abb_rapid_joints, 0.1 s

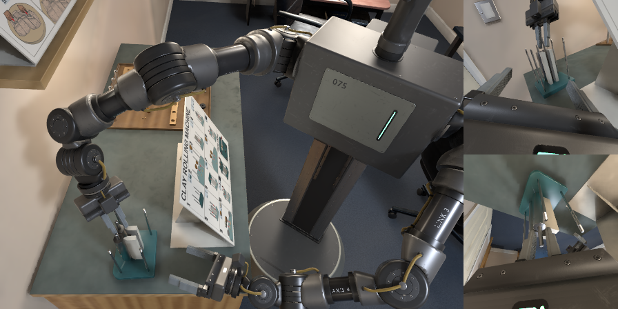R joints 107 9 141 65 69 25 123, 631 -366 164, 9 39 -92, -98 21 0, 19. L joints 58 4 -99 62 19 17 -144, 600 -183 121, 29 -96 0, -83 -25 -50, 110. Torso joints 777. Base. Camera 808 41 920, -56 -31 -77, -56 83 7
T_ROB_R: MoveAbsJ [107.0,9.3,140.7,64.8,69.1,24.8,123.4], vmax, fine, tool0;
T_ROB_R: g_MoveTo 19.5;
T_ROB_L: MoveAbsJ [57.6,4.5,-98.8,62.1,18.6,17.1,-144.1], vmax, fine, tool0;
T_ROB_L: g_MoveTo 110.0;
Set_torso [776.8];
Set_base [0.0,0.0,0.0];

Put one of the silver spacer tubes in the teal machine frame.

T_ROB_R: MoveAbsJ [109.6,9.0,139.9,66.1,70.2,26.1,123.8], vmax, fine, tool0;
T_ROB_L: MoveAbsJ [57.6,4.5,-98.8,62.2,18.6,17.1,-144.1], vmax, fine, tool0;
